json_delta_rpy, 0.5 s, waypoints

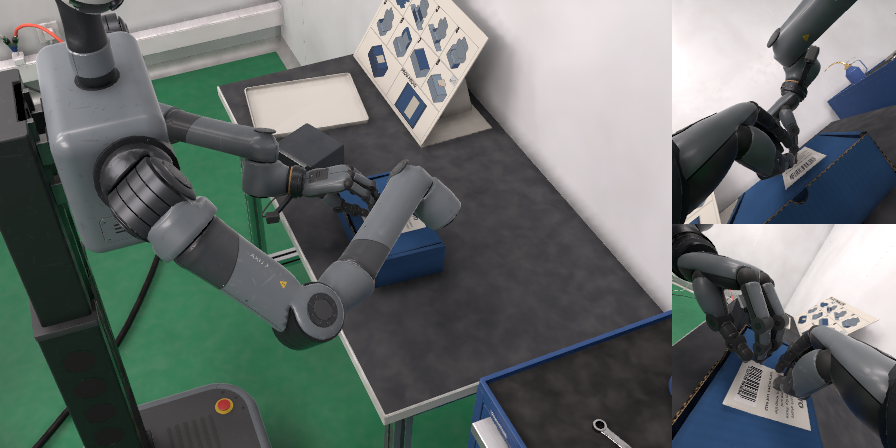R 550 -12 96, -8 32 -95, 21 93 30, 5, tips 17 36 124, 24 58 125, 6 57 125, -14 58 121. L 491 -14 119, 66 -32 -68, -62 26 -74, 7, tips 17 -35 123, 25 -59 124, 6 -60 124, -13 -40 65. Base. Camera 51 -1138 1271, 22 67 -70, 94 -33 -2

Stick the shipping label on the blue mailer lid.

{"right": {"position": {"x": -1.4, "y": 0.1, "z": -9.2}, "rotation": {"roll": -0.3, "pitch": 0.3, "yaw": -0.1}, "grip": 0.15, "thumb": {"thumb_x": -0.4, "thumb_y": -9.2, "thumb_z": 1.9}, "index": {"index_x": -0.1, "index_y": -0.2, "index_z": 0.0}, "middle": {"middle_x": 0.0, "middle_y": -0.5, "middle_z": -0.6}, "ring": {"ring_x": -0.4, "ring_y": -0.1, "ring_z": 0.0}}, "left": {"position": {"x": 14.4, "y": 5.5, "z": -16.8}, "rotation": {"roll": 3.6, "pitch": 4.0, "yaw": -3.2}, "grip": 0.00, "thumb": {"thumb_x": 0.0, "thumb_y": -6.7, "thumb_z": -0.9}, "index": {"index_x": -0.1, "index_y": 3.3, "index_z": -0.1}, "middle": {"middle_x": 0.0, "middle_y": 3.4, "middle_z": -1.2}, "ring": {"ring_x": 0.0, "ring_y": -0.1, "ring_z": -0.5}}, "base": {"forward": 0.0, "left": 0.1, "turn_left": 0.0}}
